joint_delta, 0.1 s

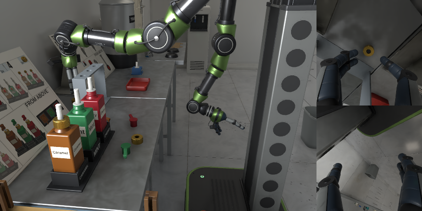R joints -5 -5 33 18 -102 35, 16 -206 525, -65 -15 -75, 69 -52 -50, 126, tips 0 -75 146, 12 74 147, -12 74 147. L joints -8 37 59 32 -71 125, 717 82 852, 0 0 -100, 53 -85 0, 51, tips 0 34 146, 12 -34 147, -12 -34 147. Torso joints 612. Base. Camera 239 1055 1217, 12 -91 -41, -99 -12 -2

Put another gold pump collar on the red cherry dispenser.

R500501498500501500500i500500500m500500500 L499499490502509495501t500501500i500499500m500500500 B500500500
